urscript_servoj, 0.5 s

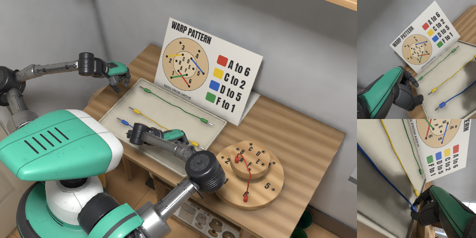R joints 117 10 -111 111 -123 98 -101, 478 -18 40, 11 -57 -82, 98 18 0, 1, tips 15 36 124, 19 59 126, 7 44 69, -10 40 61, -21 40 55. L joints 126 82 -85 133 80 -87 56, 450 264 211, 0 0 -100, -100 -9 0, 12, tips 15 -28 124, 15 -65 126, 6 -44 74, -10 -40 66, -21 -39 60. Torso joints 160. Base. Camera -52 -639 1356, 38 45 -80, 72 -69 -5
servoj([2.0456, 0.1774, -1.9370, 1.9304, -2.1466, 1.7190, -1.7657]) # right
rq_move(253) # right
set_thumb([0.015, 0.036, 0.124]) # right
set_index([0.019, 0.059, 0.126]) # right
set_middle([0.007, 0.044, 0.069]) # right
set_ring([-0.010, 0.040, 0.061]) # right
set_little([-0.021, 0.040, 0.055]) # right
servoj([2.1991, 1.4229, -1.4809, 2.3140, 1.4013, -1.5210, 0.9715]) # left
rq_move(224) # left
set_thumb([0.015, -0.028, 0.124]) # left
set_index([0.015, -0.065, 0.126]) # left
set_middle([0.006, -0.044, 0.074]) # left
set_ring([-0.010, -0.040, 0.066]) # left
set_little([-0.021, -0.039, 0.060]) # left
set_torso([0.160])
set_base([0.000, 0.000, 0.0000])

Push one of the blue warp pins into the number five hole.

servoj([2.0323, 0.4018, -1.8171, 2.0478, -2.1307, 1.5212, -1.7252]) # right
rq_move(255) # right
set_thumb([0.017, 0.048, 0.120]) # right
set_index([0.018, 0.045, 0.121]) # right
set_middle([0.007, 0.044, 0.064]) # right
set_ring([-0.010, 0.041, 0.057]) # right
set_little([-0.021, 0.041, 0.052]) # right
set_index([0.015, -0.066, 0.125]) # left
set_middle([0.006, -0.043, 0.074]) # left
